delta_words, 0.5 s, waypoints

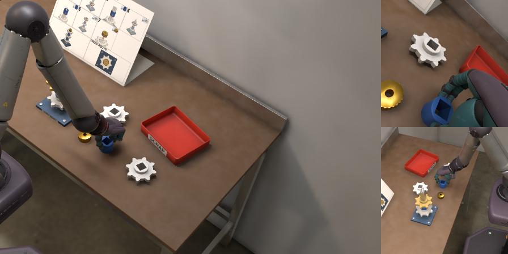R -89 1282 1091, 0 100 0, 59 0 81, 37, tips 15 19 124, 24 71 125, 6 71 126, -10 43 56, -22 42 51. Camera 1320, 11 73 68, 99 -15 0

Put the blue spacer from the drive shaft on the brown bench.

R right 0 open 7t500495500i500505500m500505500r500500500l501499501
